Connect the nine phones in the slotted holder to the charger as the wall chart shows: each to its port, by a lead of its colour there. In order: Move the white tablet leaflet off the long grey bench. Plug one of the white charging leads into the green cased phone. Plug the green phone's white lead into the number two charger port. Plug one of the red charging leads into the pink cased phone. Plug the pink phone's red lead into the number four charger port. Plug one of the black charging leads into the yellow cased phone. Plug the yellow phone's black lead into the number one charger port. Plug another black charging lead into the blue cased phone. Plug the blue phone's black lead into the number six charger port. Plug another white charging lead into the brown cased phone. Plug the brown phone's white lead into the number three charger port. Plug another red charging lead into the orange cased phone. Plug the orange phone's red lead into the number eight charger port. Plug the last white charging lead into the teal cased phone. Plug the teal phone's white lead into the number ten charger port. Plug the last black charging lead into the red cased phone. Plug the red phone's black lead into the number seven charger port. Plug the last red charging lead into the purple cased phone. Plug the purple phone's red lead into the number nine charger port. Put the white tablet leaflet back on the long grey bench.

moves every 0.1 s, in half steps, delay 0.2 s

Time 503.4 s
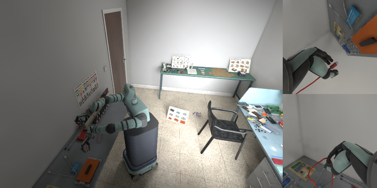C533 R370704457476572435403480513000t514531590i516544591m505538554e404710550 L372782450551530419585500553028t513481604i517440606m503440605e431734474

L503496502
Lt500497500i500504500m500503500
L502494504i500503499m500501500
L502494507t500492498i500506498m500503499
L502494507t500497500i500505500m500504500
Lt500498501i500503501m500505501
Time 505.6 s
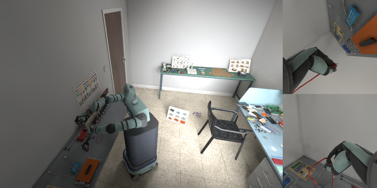C533 R370704457476572435403480513000t514531590i516544591m505538554e404710550 L372782451550530419585500553001t512470604i518457606m504455605e431734474

B492487489
B485475479
B478464470
B473456463
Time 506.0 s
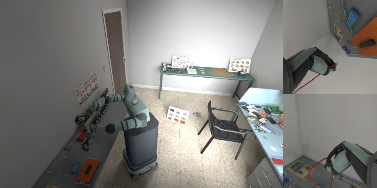C533 R368705461475572436403480515000t514531590i516544591m505538554e404710560 L369783456548531418586499551001t513469604i517456605m504454605e428733483

B470451458
B470451458
B472454461
L505500491502500501500 B476460466
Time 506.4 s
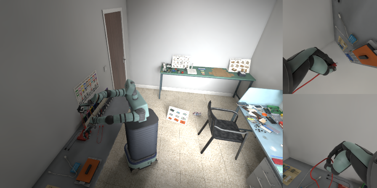C533 R359703503468572438406480527000t514531590i516544591m505538554e406709595 L360782497538530413592500540001t513469604i517456605m504454605e422733515

B482470474
B489482484
Lt504481493i499512495 B495491493
B496489492
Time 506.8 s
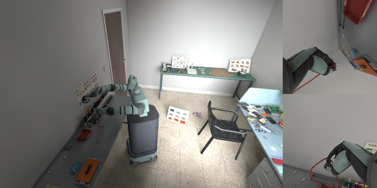C533 R356703535462572441408480535000t514531590i516544591m505538554e411710616 L356782528530530409595500532001t513469604i517456605m504454605e419734536

B493478484
B489465474
B485455466
B482448461
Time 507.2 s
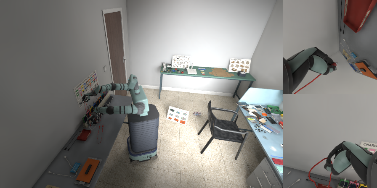C533 R354705542460573444410479538000t514531590i516544591m505538554e412710632 L353783537527532409596500528001t514468604i517455606m504454605e417734551

L507494508t502483493i500514494 B481445459
B482447460
B484454465
B487464472
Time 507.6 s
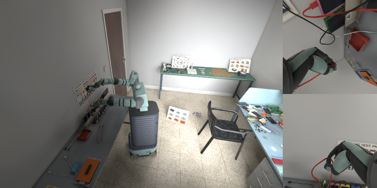C533 R350703591453572448415480549000t514531590i516544591m505538554e418709666 L349782584515530406599500516001t514469604i520455606m504454605e413733585

Lt502485494i494508496m499505498 B492475481
Lt502487495 B497488491
B499491493
Lt502488495 B498481486
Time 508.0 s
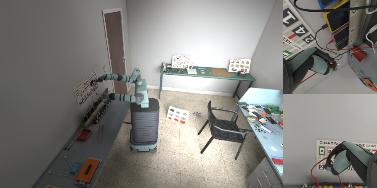C533 R351703616449572452419480555000t514531590i516544591m505538554e423710682 L350782610508530405600500509001t514468604i520456605m503454605e413734602

Lm501504498 B497467477
B496455468
B495447462
B494443459
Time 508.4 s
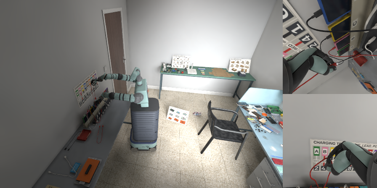C533 R349704630447572456422479560000t514531590i516544591m505538554e426710703 L348783625503531405600500503001t514469604i517455605m503454605e411734623

B494444460
Lt501488496 B495450463
R504498485 B496459470
B497471479
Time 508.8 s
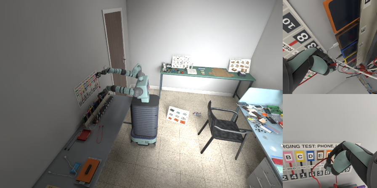C533 R351704679442572462430480569000t514531590i516544591m505538554e436709735 L349782673491530405600500491001t513469604i517455605m503454605e410733658

Lt501486495 B499485489
Li500510496
Li500511496m501505498
Lt502485495
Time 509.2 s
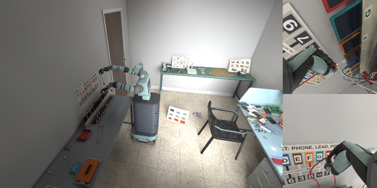C533 R354704698440572465434480573000t514531590i516544591m505538554e440709745 L351782692486530406599500486001t513469604i517455605m503454605e411734670

hold
hold
hold
hold
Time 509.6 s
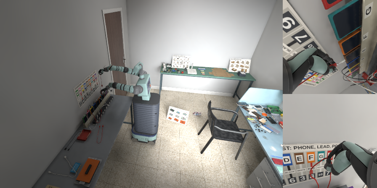C533 R353704695440572465434480572000t514531590i516544591m505538554e439710746 L350782690486531406599500486001t512469604i519456606m504454606e411734670

hold
hold
hold
Lt503485494m500506496
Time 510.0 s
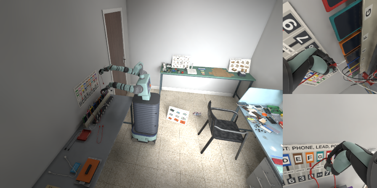C533 R353704696440572465434480572000t514531590i516544591m505538554e439710746 L351782691486530406599500486001t512469604i520456606m504454606e411734670

hold
hold
hold
hold
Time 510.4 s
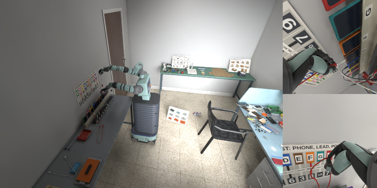C533 R353704696440572465434480572000t514531590i516544591m505538554e439710746 L351782691486530406599500486001t513469604i520456606m504454605e411734670

hold
Lt503488495m500505498
hold
hold
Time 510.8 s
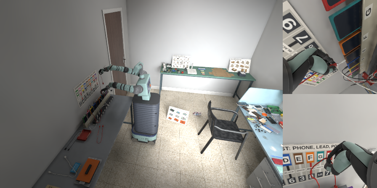C533 R353704696440572465434480572000t514531590i516544591m505538554e439710746 L351782691486531406599500486001t513469604i520456606m504454605e411734670

hold
hold
hold
hold
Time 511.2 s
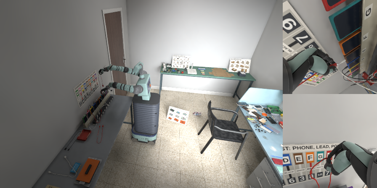C533 R353704696440572465434480572000t514531590i516544591m505538554e440710746 L351782691486530406599500486001t513469604i520456605m504454605e411734670

Lt504486495m500504498
hold
hold
hold
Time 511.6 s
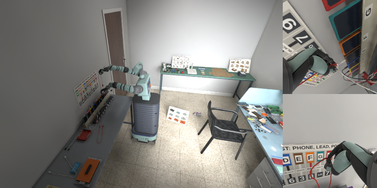C533 R353704696440572465434480572000t514531590i516544591m505538554e440710746 L351782691486530406599500486001t514469604i520456606m504454605e411734670

hold
hold
hold
hold
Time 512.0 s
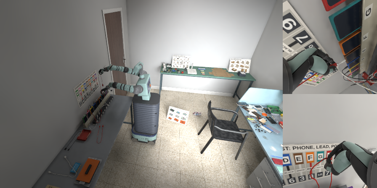C533 R353704696440572465434480572000t514531590i516544591m505538554e440710746 L351782691486530406599500486001t514469604i520456606m504454605e411734670

hold
hold
hold
hold
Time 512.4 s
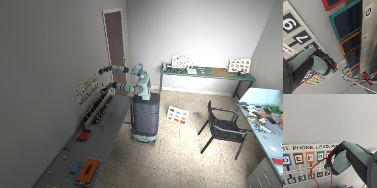C533 R353704696440572465434480572000t514531590i516544591m505538554e440710746 L351782691486530406599500486001t514469604i520456606m504454605e411734670

hold
hold
hold
hold
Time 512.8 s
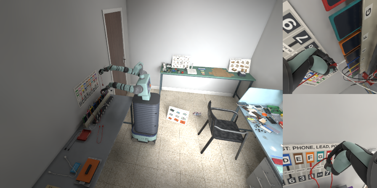C533 R353704696440572465434480572000t514531590i516544591m505538554e440710746 L351782691486530406599500486001t514469604i520456606m504454605e411734670

hold
hold
R504498501
R508506493500492497500 L498496499502496501500
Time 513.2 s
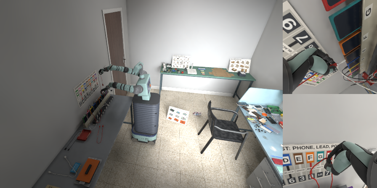C533 R353704696440572465434480572000t514531590i516544591m505538554e440710746 L351782691486530406599500486001t514469604i520456606m504454605e411734670

R512516484499484494500 L492496497506490502500
R516528474500474490500 L485496496509484505500
R520538465500466487500 L478496495511480506500
R524544457498460486500 L475498493513476506500i497511495
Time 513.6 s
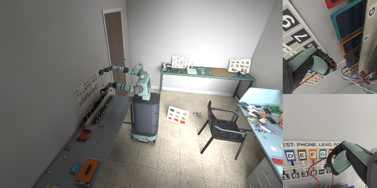C533 R355708692448574459425483564000t514531590i516544591m505538554e438712748 L349782690493534406600502493001t514469604i520456606m504454605e412736672

R525546453500456484500 L474496494515474507500t504484494i497512494m500505498
R525546453500456484500 L477492494514478508500t504482493i497513493
R522544456500460484500 L492492491508486506500t504481493m500505498e545556566
R518530468499472489500 Li500513494m500504498e525532533
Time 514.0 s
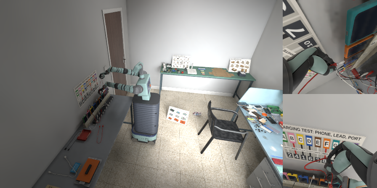C533 R360718683468579447409491541000t514532590i516544591m505538554e436717750 L343782689507543410599506511001t514469604i517456605m504455605e415743680

Li503513495
R505500497
Lt501483493i502515494m500502499
Li499517492
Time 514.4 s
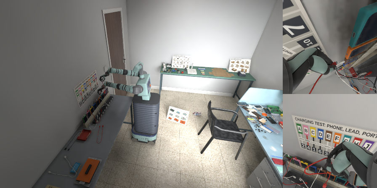C533 R362723677482580443403497526000t514532590i516544591m505538554e435721749 L342782689510545411599507515000t516468604i518454606m503456604e421750689

hold
hold
hold
Lt501484493i501516493m501504498
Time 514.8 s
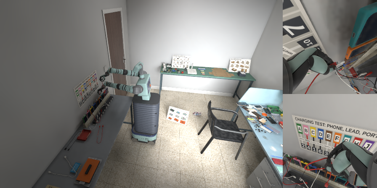C533 R362723677482580443403497526000t514532590i516544591m505538554e435721749 L342782689510545411599507515000t515468604i515454606m503456605e421750689

hold
hold
hold
hold
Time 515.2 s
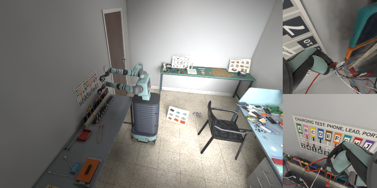C533 R362723677482580443403497526000t514532590i516544591m505538554e435721749 L342782689510545411599507515000t515468604i516454606m504456605e421750689

hold
hold
Lt500483493m500503498
hold
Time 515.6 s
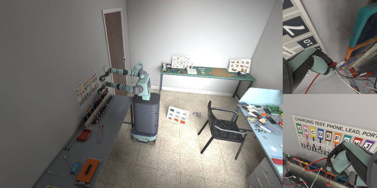C533 R362723677482580443403497526000t514532590i516544591m505538554e435721749 L342782689510545411599507515000t515468604i516454606m504456605e421750689

hold
hold
hold
hold
